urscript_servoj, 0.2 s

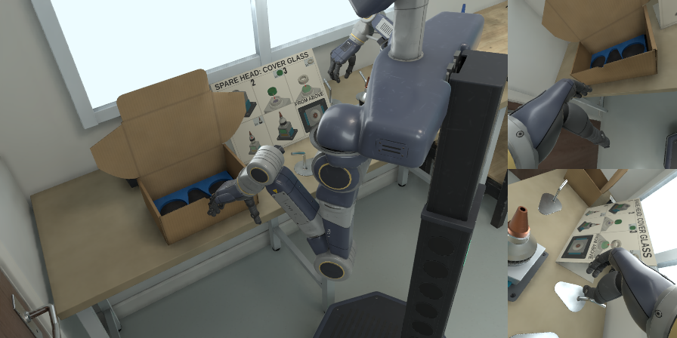R joints 91 68 -62 66 95 -94 -87, 388 -552 1003, 13 -9 -99, 57 82 0, 24, tips 15 27 124, 24 66 126, 6 67 125, -10 40 66, -22 40 60. L joints 6 6 4 139 6 -109 -6, 360 222 998, 0 0 -100, -100 0 0, 96, tips 15 12 123, 21 -106 124, 4 -106 125, -13 -107 122, -28 -104 102. Torso joints 627. Base. Camera -180 876 1807, 46 -64 -62, -85 -51 -11
servoj([1.5805, 1.1882, -1.0818, 1.1485, 1.6507, -1.6358, -1.5109]) # right
rq_move(190) # right
set_thumb([0.015, 0.027, 0.124]) # right
set_index([0.024, 0.066, 0.126]) # right
set_middle([0.006, 0.067, 0.125]) # right
set_ring([-0.010, 0.040, 0.066]) # right
set_little([-0.022, 0.040, 0.060]) # right
servoj([0.0994, 0.1099, 0.0746, 2.4247, 0.1026, -1.8954, -0.1114]) # left
rq_move(0) # left
set_thumb([0.015, 0.012, 0.123]) # left
set_index([0.021, -0.106, 0.124]) # left
set_middle([0.004, -0.106, 0.125]) # left
set_ring([-0.013, -0.107, 0.122]) # left
set_little([-0.028, -0.104, 0.102]) # left
set_torso([0.627])
set_base([0.000, 0.000, 0.0000])

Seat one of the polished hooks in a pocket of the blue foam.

servoj([1.4326, 1.2722, -1.0848, 0.8551, 1.6226, -1.6117, -1.6749]) # right
rq_move(191) # right
set_ring([-0.010, 0.040, 0.067]) # right
set_little([-0.022, 0.039, 0.060]) # right
servoj([0.1000, 0.1105, 0.0750, 2.4228, 0.1028, -1.8946, -0.1124]) # left
set_base([0.000, 0.000, 0.0002])
